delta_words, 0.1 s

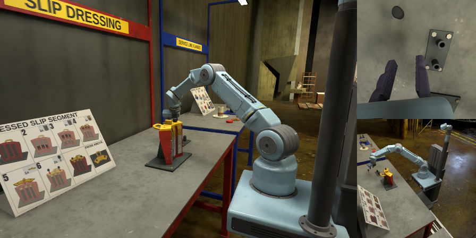R -18 317 1319, 4 94 34, 99 0 -11, 34. Base. Camera 440, 0 22 98, 100 0 0

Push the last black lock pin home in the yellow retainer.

R left 1 down 26 away 46 tipaway 4 ccw 8 B500500500
